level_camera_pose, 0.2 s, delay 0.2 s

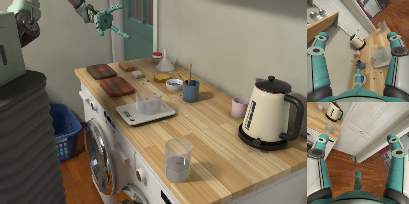R -391 231 371, 97 17 19, 22 -17 -96, 142, tips 0 -82 147, 71 41 147, -71 41 147. L -155 286 1287, 66 7 -75, -74 25 -63, 142, tips 0 82 147, 71 -41 147, -71 -41 147. Camera 624, 0 45 89, 100 0 0
R402558343597517519522483404142t500500500i500500500m500500500 L461571572566507425426525437142t500500500i500500500m500500500

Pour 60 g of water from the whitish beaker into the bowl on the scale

L463572569566509426426526438142t500499500
